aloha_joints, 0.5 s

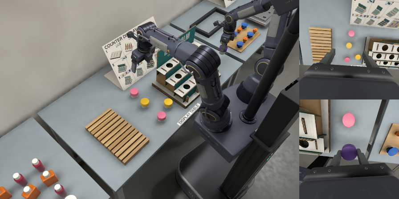R joints 2 21 -9 111 -23 47 -17, 407 -294 141, 0 0 -100, 38 -93 0, 48. L joints 20 4 16 95 -23 69 8, 435 334 328, 20 3 -98, 15 -99 0, 88. Torso joints 582. Base. Camera -310 854 1183, 50 -38 -78, -61 -79 0
[0.352, 0.065, 0.283, 1.657, -0.401, 1.207, 0.146, 0.80, 0.042, 0.361, -0.153, 1.945, -0.407, 0.813, -0.293, 0.44, 0.582, 0.000, 0.000, 0.000]

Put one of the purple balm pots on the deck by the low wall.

[0.352, 0.066, 0.283, 1.656, -0.401, 1.206, 0.146, 0.80, -0.248, 0.298, -0.090, 2.049, -0.413, 0.900, 0.176, 0.35, 0.582, 0.000, 0.000, 0.000]
